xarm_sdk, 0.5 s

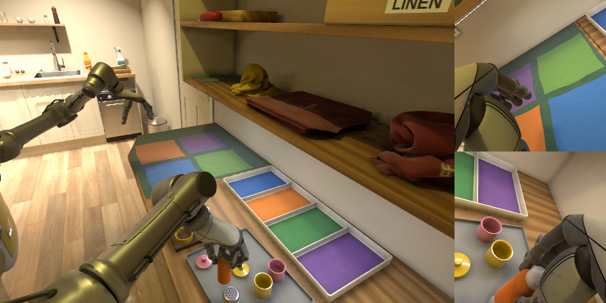R 553 -505 167, 0 0 -100, 72 -69 1, 28, tips 15 26 134, 26 70 136, 6 71 135, -11 47 60. L 637 243 302, 0 0 -100, -100 0 0, 104, tips 9 10 133, 25 -112 135, 7 -113 135, -11 -113 131. Base. Camera 280 -839 699, 56 69 -46, 78 -62 2
right.set_servo_cartesian([553.4, -504.9, 167.4, 179.6, 0.0, 46.3])
right.set_gripper_position(230)
right.move_thumb(14.6, 26.4, 134.0)
right.move_index(25.6, 70.3, 135.7)
right.move_middle(6.0, 71.0, 134.9)
right.move_ring(-10.8, 46.8, 60.3)
left.set_servo_cartesian([636.9, 243.0, 302.3, 179.9, 0.1, -90.0])
left.set_gripper_position(850)
left.move_thumb(8.8, 9.9, 133.1)
left.move_index(24.9, -112.5, 134.8)
left.move_middle(6.5, -112.6, 135.3)
left.move_ring(-11.3, -113.2, 131.3)
base.move(0.0, 0.0, 0.0)

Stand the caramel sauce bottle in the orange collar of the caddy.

right.set_servo_cartesian([563.3, -398.8, 169.8, 180.0, 0.0, 51.4])
right.set_gripper_position(109)
right.move_thumb(15.6, 48.4, 128.0)
right.move_index(23.9, 58.7, 132.5)
right.move_middle(5.9, 60.7, 131.1)
right.move_ring(-10.8, 46.9, 60.4)
left.set_servo_cartesian([636.8, 243.1, 302.5, 179.9, 0.0, -90.0])
